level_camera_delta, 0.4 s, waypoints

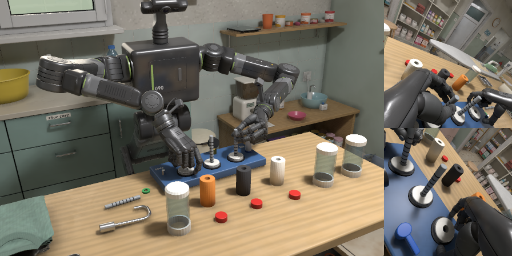R -37 532 951, 0 100 0, 79 0 -61, 41, tips 15 9 117, 15 85 118, 6 44 74, -10 40 66, -21 39 60. L 130 464 1035, -87 31 -39, -41 0 91, 6, tips 15 -35 124, 23 -56 125, 6 -56 125, -10 -40 63, -21 -39 56. Camera 576, -1 39 92, 100 3 0

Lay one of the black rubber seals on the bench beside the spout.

R501506500500500500492t500506499i501494499m500500496r500500496l500500497 L501494499500500500494t502483495i498509498m500509496r500500496l500500497
